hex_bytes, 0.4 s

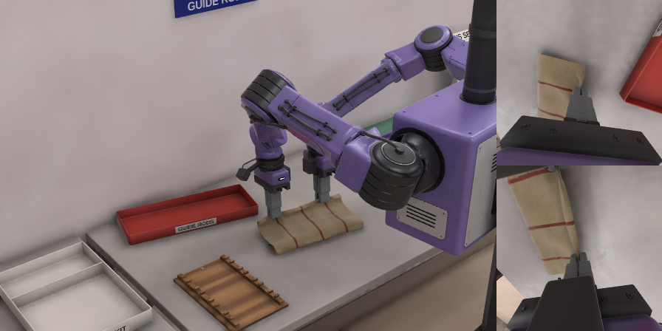R 173 959 1656, 5 99 -11, -48 12 87, 6. L 46 960 1583, 6 99 -10, -48 11 87, 2. Base. Camera 1815, -1 46 89, 100 2 0

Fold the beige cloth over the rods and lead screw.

80A83490E81E7EC7FEF377F88308FF82A81380FF75800800800
